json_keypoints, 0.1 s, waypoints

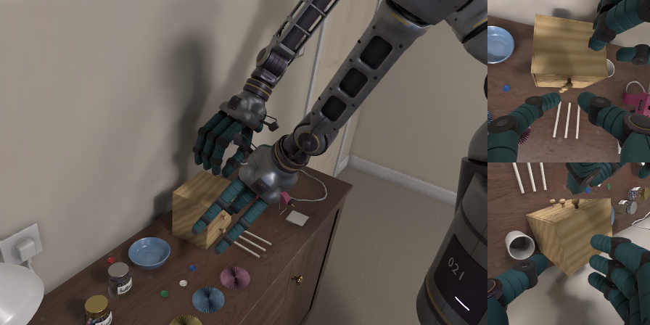R 639 -503 188, 46 34 -82, 67 48 57, 70, tips 0 -51 231, 37 48 234, 0 48 234, -37 48 234. L 606 -357 171, 31 -48 -82, -61 -76 21, 28, tips 0 30 232, 37 -164 206, 0 -26 235, -37 -164 206. Camera 822 487 799, -22 -83 -51, -98 19 10
{"right": {"points": [584.6, -544.3, 286.2, 609.2, -524.7, 161.9, 669.3, -481.5, 213.3], "thumb": [0.0, -50.8, 231.4], "index": [36.8, 47.7, 234.3], "middle": [0.0, 47.7, 234.3], "ring": [-36.8, 47.7, 234.3]}, "left": {"points": [568.7, -299.7, 269.1, 591.5, -375.2, 175.6, 621.0, -338.7, 165.6], "thumb": [0.0, 29.8, 231.5], "index": [36.8, -164.3, 206.3], "middle": [0.0, -26.4, 234.7], "ring": [-36.8, -164.3, 206.3]}}

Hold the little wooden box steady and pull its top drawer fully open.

{"right": {"points": [588.4, -542.2, 278.3, 613.0, -522.8, 153.9, 673.5, -479.7, 205.5], "thumb": [0.0, -50.7, 231.5], "index": [36.9, 48.0, 234.3], "middle": [0.0, 48.0, 234.3], "ring": [-36.9, 48.0, 234.3]}, "left": {"points": [574.0, -302.4, 262.5, 596.9, -378.2, 169.2, 626.6, -341.6, 159.2], "thumb": [0.0, 29.7, 231.6], "index": [36.9, -164.1, 206.2], "middle": [0.0, -26.9, 234.8], "ring": [-36.9, -164.1, 206.2]}}
